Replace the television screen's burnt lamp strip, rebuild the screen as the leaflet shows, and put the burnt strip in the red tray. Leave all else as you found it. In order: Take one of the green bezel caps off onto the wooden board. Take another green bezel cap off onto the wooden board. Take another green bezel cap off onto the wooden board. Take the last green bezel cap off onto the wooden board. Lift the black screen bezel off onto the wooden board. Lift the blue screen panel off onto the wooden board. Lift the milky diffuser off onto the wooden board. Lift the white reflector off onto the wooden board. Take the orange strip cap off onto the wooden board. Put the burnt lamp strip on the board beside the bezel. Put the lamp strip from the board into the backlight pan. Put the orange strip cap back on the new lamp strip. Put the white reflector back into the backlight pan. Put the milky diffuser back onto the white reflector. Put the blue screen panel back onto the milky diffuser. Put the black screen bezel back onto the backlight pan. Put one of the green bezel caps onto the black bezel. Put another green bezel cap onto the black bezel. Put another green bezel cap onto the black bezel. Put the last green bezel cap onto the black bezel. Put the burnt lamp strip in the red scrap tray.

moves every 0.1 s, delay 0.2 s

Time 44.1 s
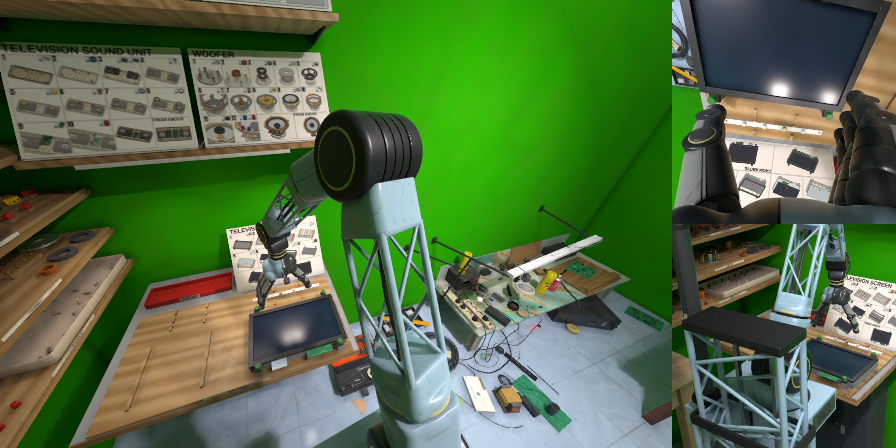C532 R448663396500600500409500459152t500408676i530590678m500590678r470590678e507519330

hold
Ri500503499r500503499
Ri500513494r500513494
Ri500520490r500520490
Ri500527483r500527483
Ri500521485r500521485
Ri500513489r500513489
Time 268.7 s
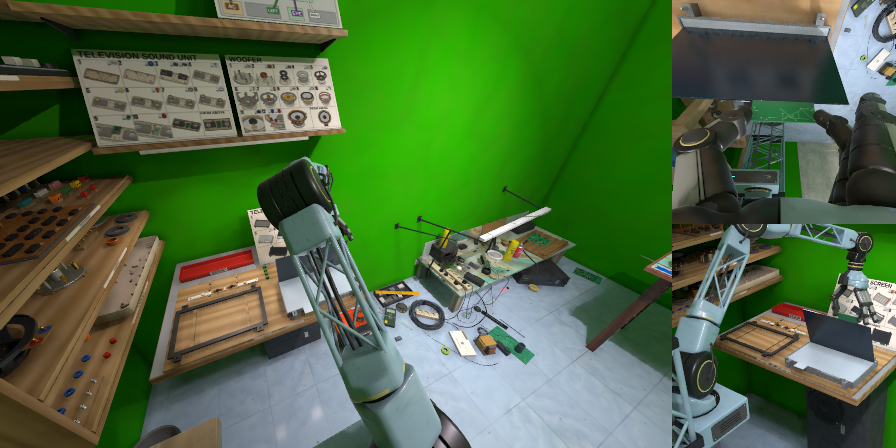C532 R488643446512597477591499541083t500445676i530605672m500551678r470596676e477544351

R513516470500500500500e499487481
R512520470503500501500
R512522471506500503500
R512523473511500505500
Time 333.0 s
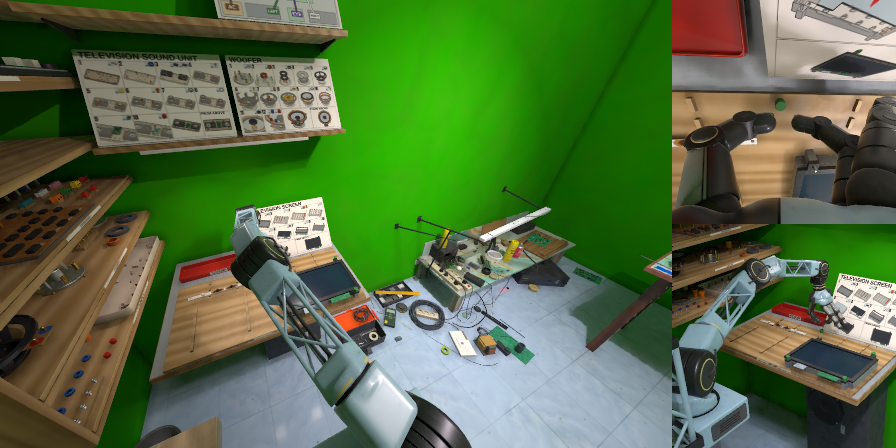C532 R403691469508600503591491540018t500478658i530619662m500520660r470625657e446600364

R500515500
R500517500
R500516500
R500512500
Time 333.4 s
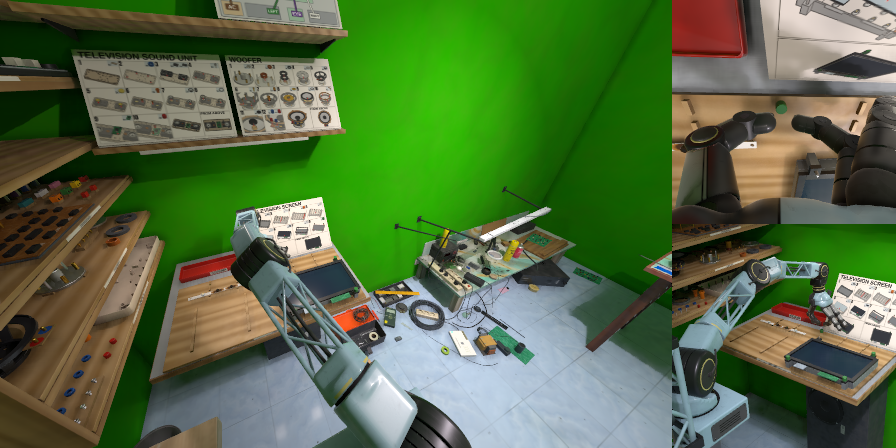C532 R403694469508600503591491540018t500478658i530619662m500520660r470625657e446601364

R501507500
R501504500
hold
hold
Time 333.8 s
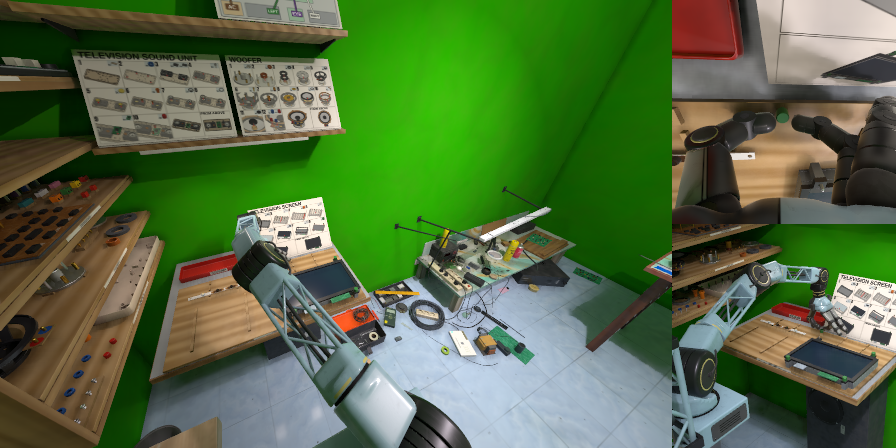C532 R403700469508600503591491540018t500478658i530619662m500520660r470625657e446604365

Rt500502500m500498500
Rt500505500m500495500
R500500500m500495500
Rt500504500m500495500
Rt500501500m500498500
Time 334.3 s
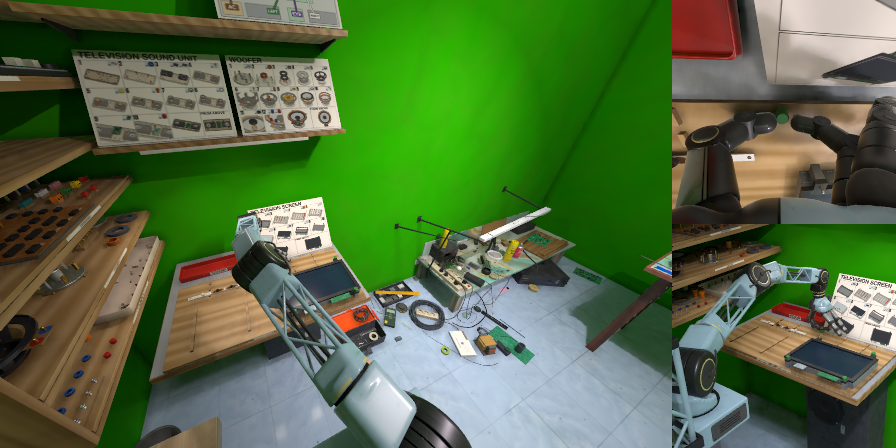C532 R403700469508600503591491540013t500481658i530619662m500517660r470625657e445604365

Rt500502498i500505496m500495497r500498502
Ri500503498r500495505
Rt500503498i500501499m500494497r500493506
Ri500498501m500493497
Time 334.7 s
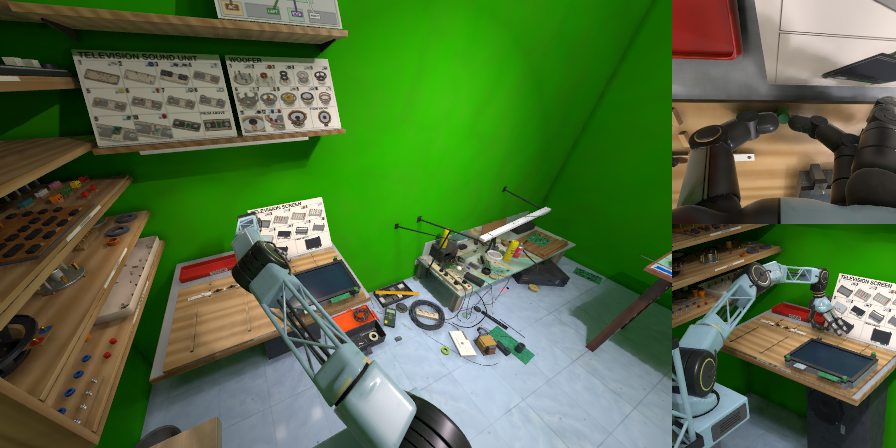C532 R403700469508600503591491540010t500482658i530620661m500515660r470624657e445604365

Rt500504498i500497503
Rt500505498i500494505m500492497r500495504
Ri500493505m500492496r500494505
Rt500506497i500496503m500491495r500494504
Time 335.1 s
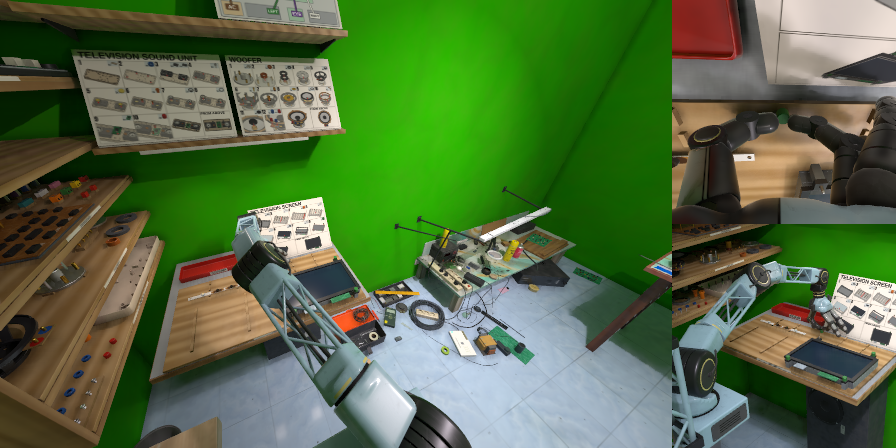C532 R403700469508600503591491540010t500481658i530619662m500515660r470617663e445604365

Ri500497502m500490495r500498501
R500500500t500507496i500495503
R500499499m500489494r500496503
Rt500508496i500495503m500488494r500493504
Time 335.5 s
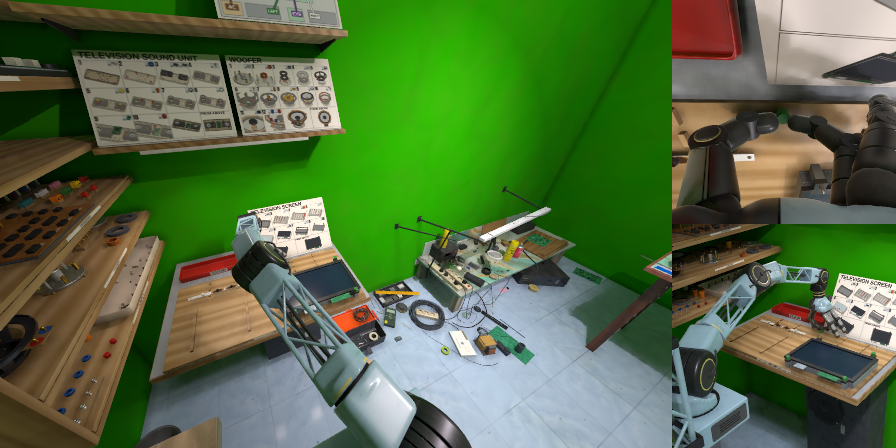C532 R403700469508600503591491540010t500481658i530613667m500515660r470611667e445604365

Ri500494504m500487493
Rt500509495i500493504r500496502
Rm500485492r500494503
Ri500496502m500485491r500493504
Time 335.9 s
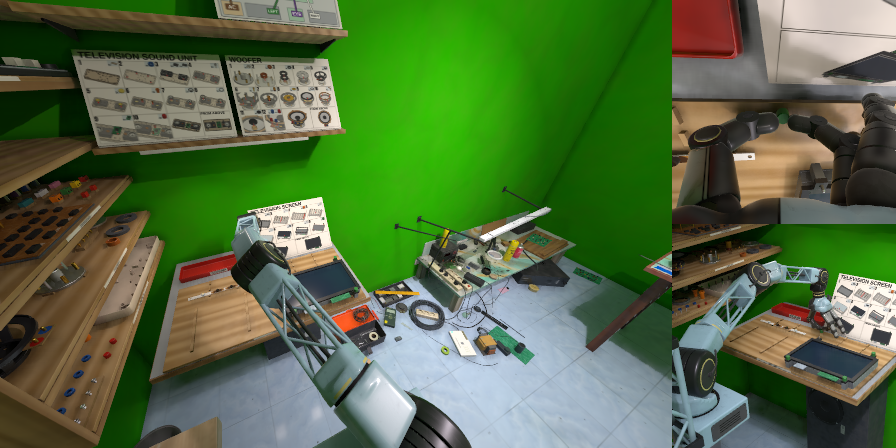C532 R403700469508600503591491540010t500482658i530605671m500515660r470605671e445604365

Rt500510494i500495502m500484491r500493504
hold
R500498501i500495502r500496501
R500495501
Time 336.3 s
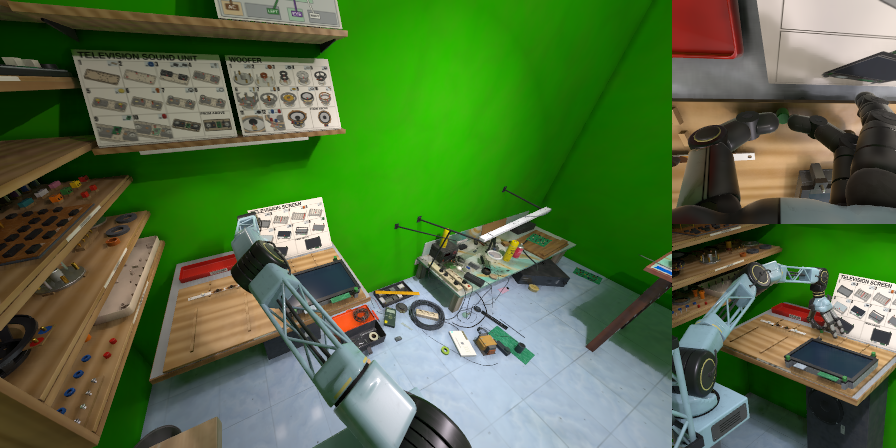C532 R403700469508600503591491540010t500481658i530599674m500515661r470598675e445604365

R501490500
R502484498
R506476495e497480489
R511471492
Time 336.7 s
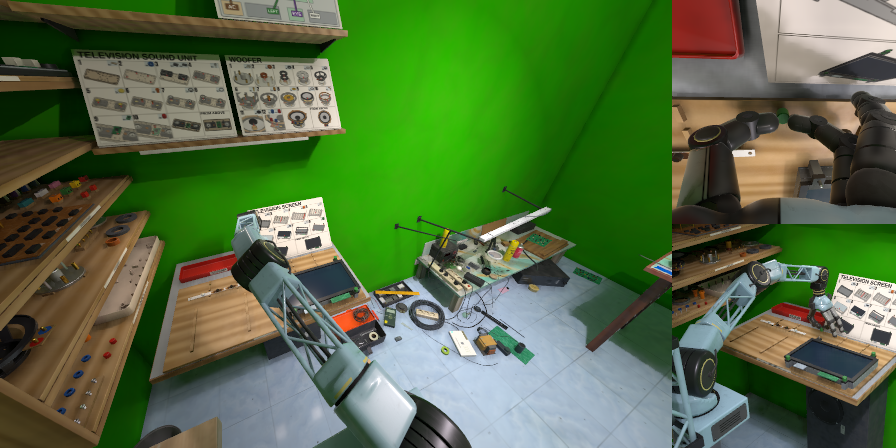C532 R403696469508600503591492540010t500481658i530595676m500515661r470595676e446601364

R517470486
R524474481
R532483476
R537492473
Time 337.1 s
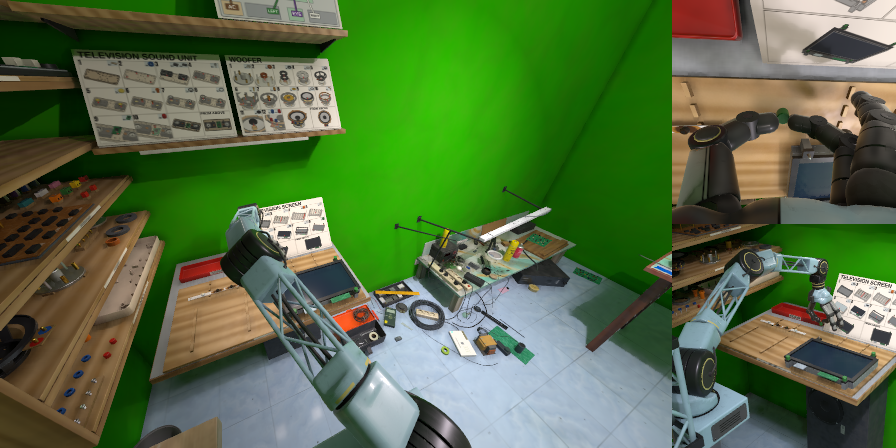C532 R408686465507600504591492540010t500481658i530595676m500515661r470595676e444591359

R539499473
R535502474500499499500
R528506479e500482484
R519509485e499491490
